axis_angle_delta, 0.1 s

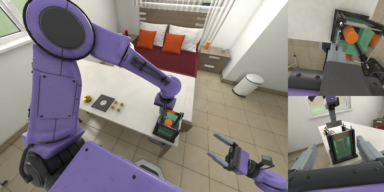R 356 -227 189, 28 96 4, 96 -28 0, 94. L 422 47 201, 0 0 -100, -3 -100 0, 3. Base. Camera 120 30 689, 58 25 -77, 40 -92 0

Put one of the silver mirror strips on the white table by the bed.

right position: 0.0 0.0 0.0
left position: 0.1 0.1 0.9; rotation: 0.32 -0.65 -0.69 0.4; gripper: 0.4
base: 0.0 0.0 0.0
